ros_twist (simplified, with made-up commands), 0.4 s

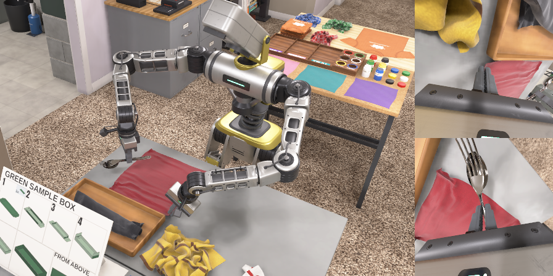R 424 -268 883, 0 -1 -100, -54 -84 0, 7. L 508 20 842, 3 -45 -89, 7 -89 45, 2. Base. Camera 1328 688 1952, -67 -44 -59, -58 81 5

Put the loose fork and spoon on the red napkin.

right_twist: {linear: {x: 0.005, y: 0.099, z: 0.001}, angular: {x: 0.00, y: 0.01, z: -0.68}}
right_gripper: {position: 0.000}
left_twist: {linear: {x: 0.000, y: 0.000, z: 0.000}, angular: {x: 0.00, y: 0.00, z: 0.00}}
left_gripper: {position: 0.005}
cmd_vel: {linear: {x: 0.000, y: 0.000}, angular: {z: 0.000}}
